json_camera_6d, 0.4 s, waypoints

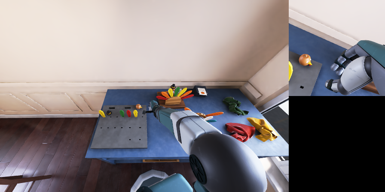R 41 105 752, -28 51 81, 17 -81 57, 22, tips 15 28 125, 21 66 125, 4 66 125. Base. Head 70 50. Camera 855, 0 -64 -77
{"arm": {"position": [0.041, 0.105, 0.752], "rotation": [-0.946, -0.296, -0.136, 0.170, -0.805, 0.568], "gripper": 0.022, "thumb": [0.015, 0.028, 0.125], "index": [0.021, 0.066, 0.125], "middle": [0.004, 0.066, 0.125]}, "base": [0.000, 0.000, 0.000], "head": [1.221, 0.874]}

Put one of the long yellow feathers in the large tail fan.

{"arm": {"position": [-0.079, 0.102, 0.795], "rotation": [-0.950, -0.195, -0.246, 0.024, -0.827, 0.561], "gripper": 0.022, "thumb": [0.015, 0.028, 0.125], "index": [0.021, 0.066, 0.125], "middle": [0.004, 0.065, 0.125]}, "base": [0.000, 0.000, 0.000], "head": [1.221, 0.874]}
